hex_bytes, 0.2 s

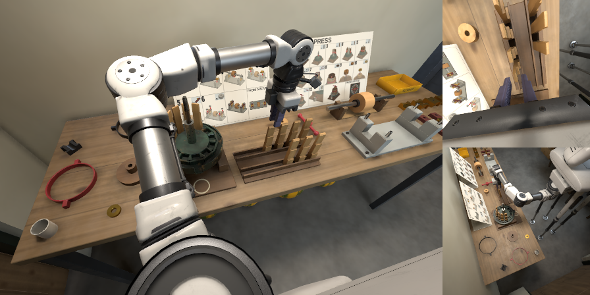R 176 409 467, 1 100 -1, 26 -1 -96, 22. Base. Camera 1416, 0 76 65, 100 0 0

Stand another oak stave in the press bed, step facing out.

7E47ED85E800800800CD0800800800
